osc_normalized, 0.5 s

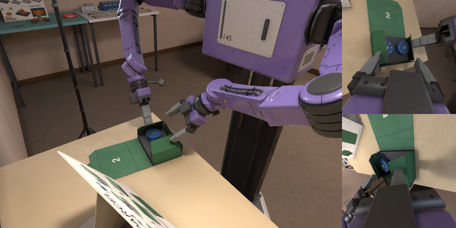R 366 -197 77, 16 56 -81, -23 -78 -58, 0. L 336 -93 101, 41 -57 -71, -52 -79 34, 94. Base. Camera 768 373 589, -55 -61 -57, -74 67 1

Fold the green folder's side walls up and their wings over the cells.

[0.007, 0.013, -0.046, 0.087, -0.021, 0.001, 1.00, -0.045, -0.052, -0.072, -0.078, -0.146, -0.020, -1.00, 0.000, 0.000, 0.000]
